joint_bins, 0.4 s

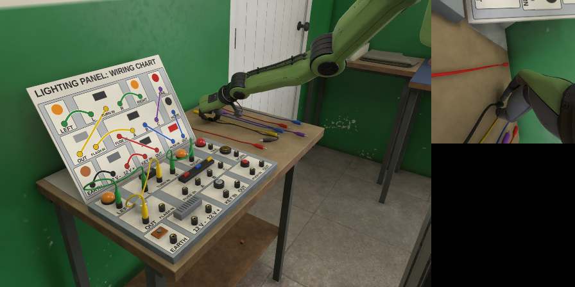R joints 16 35 44 -22 -7, 491 -610 836, -4 -61 -79, 100 -7 1, 9, tips 15 30 124, 15 64 125, 7 43 70, -10 40 64. Torso joints 842. Camera 470 531 1332, 0 -88 -47, -100 -1 1

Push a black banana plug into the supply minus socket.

123 129 137 125 128 23 128 130 128 128 126 128 128 129 129 128 128 129 128
